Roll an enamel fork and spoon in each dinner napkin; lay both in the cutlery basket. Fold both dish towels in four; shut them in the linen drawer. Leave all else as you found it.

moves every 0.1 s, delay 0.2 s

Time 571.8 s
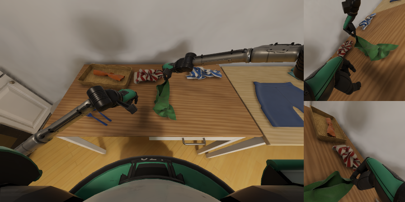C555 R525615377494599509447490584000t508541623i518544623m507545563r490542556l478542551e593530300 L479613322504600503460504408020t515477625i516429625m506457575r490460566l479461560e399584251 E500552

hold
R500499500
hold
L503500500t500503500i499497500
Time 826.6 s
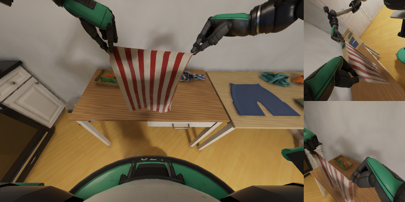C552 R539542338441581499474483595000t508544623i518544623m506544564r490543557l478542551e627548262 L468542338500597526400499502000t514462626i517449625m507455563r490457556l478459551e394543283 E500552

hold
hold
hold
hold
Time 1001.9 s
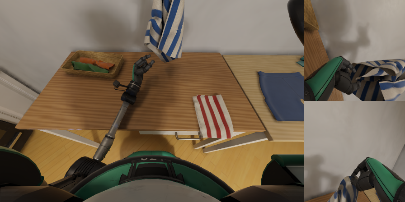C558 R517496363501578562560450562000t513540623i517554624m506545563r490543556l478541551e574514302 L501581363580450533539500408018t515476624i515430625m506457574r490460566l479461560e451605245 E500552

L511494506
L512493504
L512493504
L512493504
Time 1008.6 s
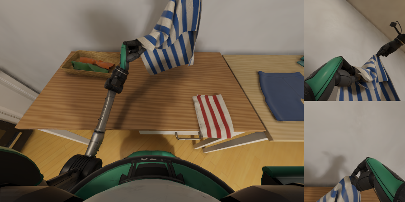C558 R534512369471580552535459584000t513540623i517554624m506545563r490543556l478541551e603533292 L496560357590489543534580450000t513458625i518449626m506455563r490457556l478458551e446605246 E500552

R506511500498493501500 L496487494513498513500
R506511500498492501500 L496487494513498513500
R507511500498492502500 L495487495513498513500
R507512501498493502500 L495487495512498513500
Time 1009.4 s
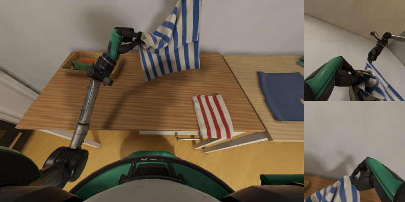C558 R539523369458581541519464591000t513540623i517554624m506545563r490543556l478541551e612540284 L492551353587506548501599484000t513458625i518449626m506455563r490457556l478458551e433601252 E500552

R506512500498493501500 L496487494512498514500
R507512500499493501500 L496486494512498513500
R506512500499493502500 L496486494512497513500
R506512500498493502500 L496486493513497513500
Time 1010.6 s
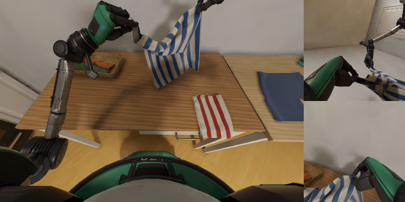C558 R544534369446580526499469595000t513540623i517554624m506545563r490543556l478541551e618545276 L488539348576521561459589521000t512457625i518449626m506455563r490457556l478458551e419594259 E500552

R500506500499497501500 L500493498504502506500
R501513499498495502500 L500485497509503512500
R501516498497494502500 L499480496512504515500
R501515497497493502500 L500481495512505515500
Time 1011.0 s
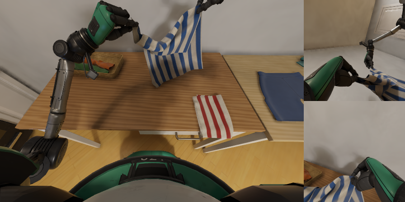C558 R544534369446580525498469595000t513540623i517554624m506545563r490543556l478541551e618546276 L488538347577522561457587523000t512457625i518449626m506455563r490457556l478458551e418593260 E500552

R500514498497493502500 L500481495512505515500
R500515499497493502500 L501481495512504515500
R499515498497493502500e501502498 L500480495512504515500
R499515497497493502500 L500480495511505515500
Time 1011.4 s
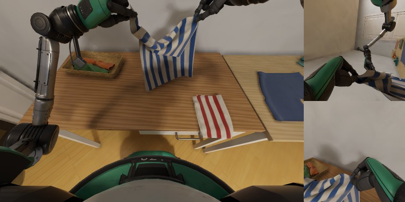C558 R544541367442580516490473596000t513540623i517554624m506545563r490543556l478541551e618548274 L488531346575528560442571540000t511457624i518449626m506455563r490457556l478458551e413584269 E500552

R500514497497494502500 L500480495511505515500
R500514498497494502500 L500480496512504515500
R501515498497493502500 L500480495512504515500
R501515498498493502500 L500480495511504515500
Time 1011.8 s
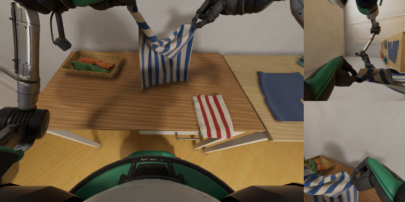C558 R544547366438578507481477595000t513540623i517554624m506545563r490543556l478541551e619549273 L488523344572534560432549554000t511457624i518449626m506455563r490457556l478458551e409574278 E500552

R501515498498493502500 L501480495511505515500
R500515498497493501500 L500480495512505515500
R500515498497493501500 L500481495512504515500
R500514498497494502500 L500483495511504514500
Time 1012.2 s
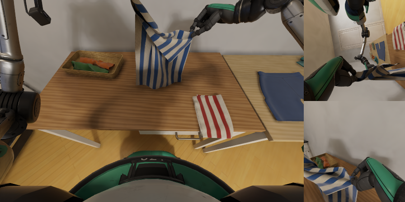C558 R544553365436577498473480594000t513540623i517554624m506545563r490543556l478541551e618552273 L488515342568539562427524564000t511457624i518449626m506455563r490457556l478458551e409562285 E500552

R500509498 L501488496507503509500
hold
hold
hold
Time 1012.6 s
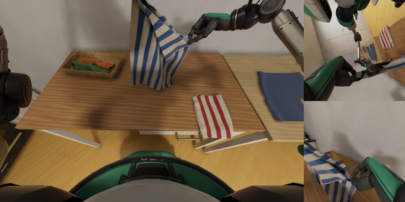C558 R544559364435575490466483592000t513540623i517554624m506545563r490543556l478541551e616555274 L488509340564542564429501570000t510456624i518449625m506455563r490457556l478458551e409552291 E500552

hold
hold
hold
hold
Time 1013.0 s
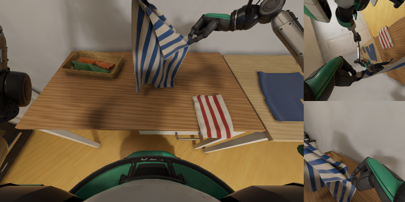C558 R544559364435575490466482592000t513540623i517554624m506545563r490543556l478541551e616555274 L488509340564542564429501570000t510456624i518449625m506455563r490457556l478458551e410552291 E500552

hold
hold
hold
hold
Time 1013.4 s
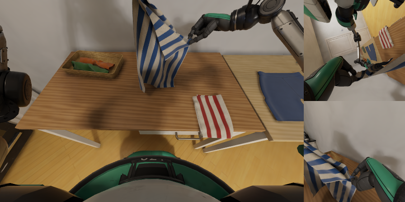C558 R544559364435575490466482592000t513540623i517554624m506545563r490543556l478541551e616555274 L488509340564542564429501570000t510456624i518449625m506455563r490457556l478458551e410552291 E500552

hold
hold
hold
hold
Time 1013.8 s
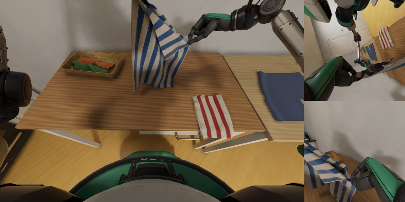C558 R544559364435575490466482592000t513540623i517554624m506545563r490543556l478541551e616555274 L488509340564542564429501570000t510456624i518449625m506455563r490457556l478458551e410552291 E500552

hold
hold
hold
hold
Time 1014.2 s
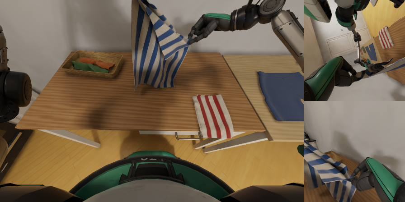C558 R544559364435575490466482592000t513540623i517554624m506545563r490543556l478541551e616555274 L488509340564542564429501570000t510456624i518449625m506455563r490457556l478458551e410552291 E500552

hold
hold
hold
hold
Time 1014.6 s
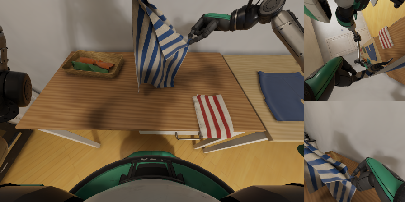C558 R544559364435575490466482592000t513540623i517554624m506545563r490543556l478541551e616555274 L488509340564542564429501570000t510456624i518449625m506455563r490457556l478458551e410552291 E500552

hold
hold
hold
hold
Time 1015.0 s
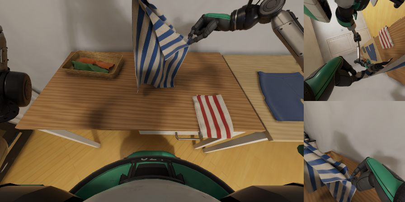C558 R544559364435575490466482592000t513540623i517554624m506545563r490543556l478541551e616555274 L488509340564542564429501570000t510456624i518449625m506455563r490457556l478458551e410552291 E500552

hold
hold
hold
hold
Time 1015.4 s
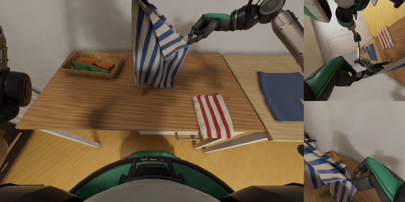C558 R544559364435575490466482592000t513540623i517554624m506545563r490543556l478541551e616555274 L488509340564542564429501570000t510456624i518449625m506455563r490457556l478458551e410552291 E500552

R500500500t504511496i502490496
Rt503500499i500500499m500499503r500499502l500500501
Rt503485501i499515501m500499507r500498506l500499503
Rt502478502i498522502l501498507
Rt501479502i499521502l500499504
Rt500488501i499510501m500500502r500500502
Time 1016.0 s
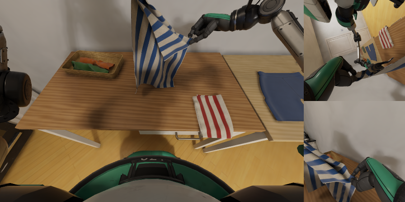C558 R544559364435575490466482592000t514537623i517557624m506544566r490542558l478541552e616555274 L488509340564542564429501570000t510456624i518449625m506455563r490457556l478458551e410552291 E500552

Rt500496500i500503500m500500505r500500502l500500502
hold
Rr500500502
Rr500500502
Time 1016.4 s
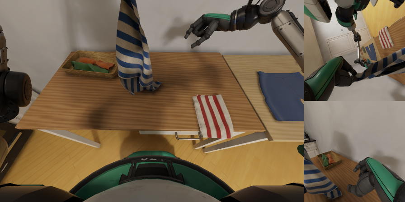C558 R544559364435575490466483592028t515517625i515576626m506544571r490541562l478540557e616555274 L488509340564542564429501570000t510456624i518449625m506455563r490457556l478458551e410552291 E500552

Rl501500501
Rr500499501
Rr500499501l500499501
hold
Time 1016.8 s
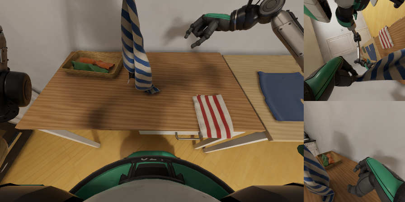C558 R544559364435575490466482592028t515517624i515576626m506544574r490541565l478540559e616555274 L488509340564542564429501570000t510456624i518449625m506455563r490457556l478458551e410552291 E500552

hold
hold
hold
R503500499500500501500 L499499502500495501500
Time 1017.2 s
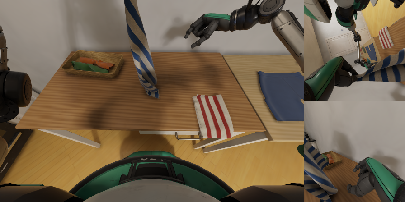C558 R544559364435575490466482592028t515517624i515576626m506544574r490540566l478539560e616555274 L488509340564542564429501570000t510456624i518449625m506455563r490457556l478458551e410552291 E500552

R507500499499501501500 L498498505499490501500
R509500500499502502500 L498497506498488501500e491492496
R509499500 L498497506498488501500
R508500500500501502500 L497497507499488501500
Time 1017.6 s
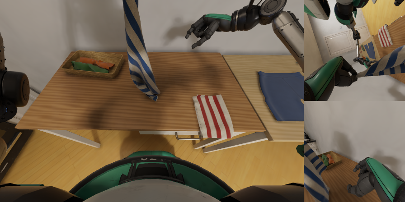C558 R545559364434575490466483593028t515517624i515576626m506544574r490540566l478539560e617555273 L488509342559543568424500565000t511456624i518449626m506455563r490457556l478458551e409551290 E500552

R508500499499502502500 L497497507499488501500
R509500499499502502500 L497497507498487501500
R509499500500502502500 L497497507498487501500
R509499500500501502500 L497498506498488501500
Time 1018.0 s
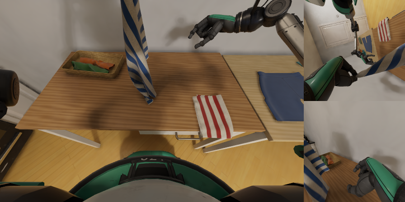C558 R549559364432573491469483593028t515517624i515576626m506544574r490540566l478539560e618555271 L486508345546546576414501551000t511456624i518449626m506455563r490457556l478458551e406548289 E500552

R508500500499501502500 L497498506499488501500
R507500500499502502500 L498497506499488501500
R506500499499502502500 L498497506498488501500
R504500498500502502500 L498497506498487501500
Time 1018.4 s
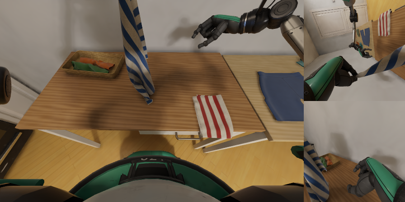C558 R552559364430571492471483594028t515517624i515576626m506544574r490540566l478539560e619555269 L485507348531549582406501535000t511456624i518449626m506455563r490457556l478458551e404545289 E500552

R503502498500502503500 L498497506499486500500
R501503498499502503500 L499498505499486500500
R500503498499503503500 L499498505499487500500
R500503498499503503500 L499498505499487500500
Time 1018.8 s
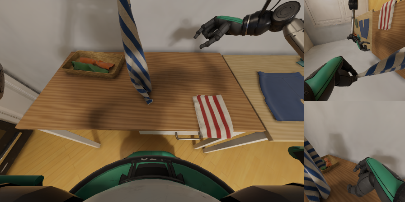C558 R554559364427568494475482595028t515517624i515576626m506544574r490540566l478539560e620555267 L483506351515551585402500518000t511456624i518449626m506455563r490457556l478458551e404541289 E500552

R501503498500503503500 L499498505499486499500
R501503498500502503500 L499498505499486499500
R500503497500502503500 L499498506498486500500
R500503498499502503500 L499497506498486500500
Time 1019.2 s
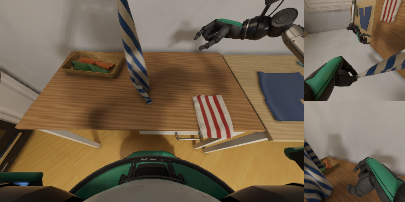C558 R554560363424565496479482596028t515517624i515576626m506544574r490540566l478539560e622556265 L482506353499553585400501498000t511456624i518449626m506455563r490457556l478458551e406538291 E500552

R500503498499503503500 L499498506499486500500
R500503498499503503500 L499498506499486500500
R500504498500502503500 L499498506499486500500
R501503499500502503500 L500498506499487500500
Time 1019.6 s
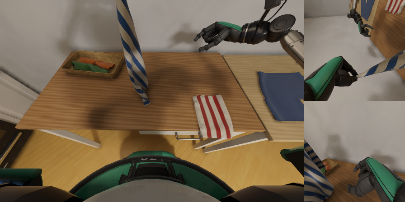C558 R554562363421562498483482597028t515517624i515576626m506544574r490540566l478539560e623556262 L481505356483555582402501479000t511456624i518449626m506455563r490457556l478458551e409534293 E500552

R501503499499503503500 L500498507499487500500
R501503498499503503500 L499497507498486500500
R500503497500502503500 L498497506499487500500
R500502498 L499498504500492500500
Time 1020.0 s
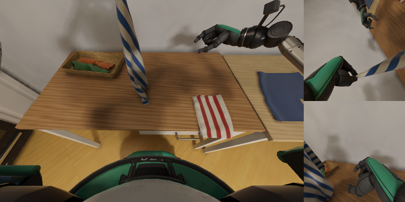C558 R554563362419558500488482598028t515517624i515576626m506544574r490540566l478539560e624556260 L480505358468556576408501460000t511456624i518449626m506455563r490457556l478458551e413530296 E500552

L500499501500497500500
hold
hold
hold
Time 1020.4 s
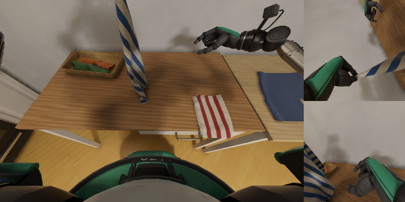C558 R554564362417556502490482598028t515517624i515576626m506544574r490540566l478539560e624557258 L479504360458557571414500449000t511456624i518449626m506455563r490457556l478458551e416527297 E500552

hold
hold
hold
hold
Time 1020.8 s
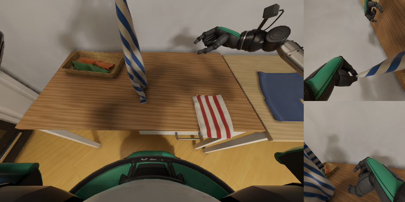C558 R554564362417556502490482598028t515517624i515576626m506544574r490540566l478539560e624557259 L479504360459557571414500449000t511456624i518449626m506455563r490457556l478458551e416527297 E500552

hold
hold
hold
hold
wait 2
